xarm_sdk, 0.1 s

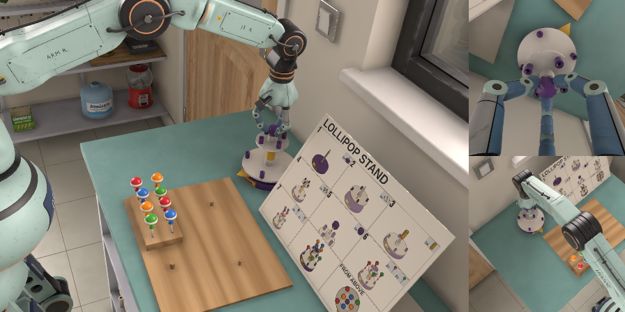R 674 -14 153, 0 0 -100, -6 100 0, 23, tips 0 -19 145, 17 9 144, -17 10 144. Base. Camera 114 -968 911, 34 71 -61, 92 -38 6
arm.set_servo_cartesian([674.1, -13.6, 153.0, 180.0, 0.0, -176.7])
arm.set_gripper_position(136)
arm.move_thumb(0.0, -19.2, 144.6)
arm.move_index(17.3, 8.6, 144.3)
arm.move_middle(-16.9, 9.9, 144.2)
base.move(0.0, 0.0, 0.0)

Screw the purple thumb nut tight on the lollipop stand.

arm.set_servo_cartesian([674.1, -13.5, 150.6, 180.0, 0.0, -202.9])
arm.set_gripper_position(48)
arm.move_thumb(0.0, -2.6, 135.7)
arm.move_index(-7.6, -2.4, 129.4)
arm.move_middle(6.0, -4.0, 129.1)
base.move(0.2, -0.1, 0.0)
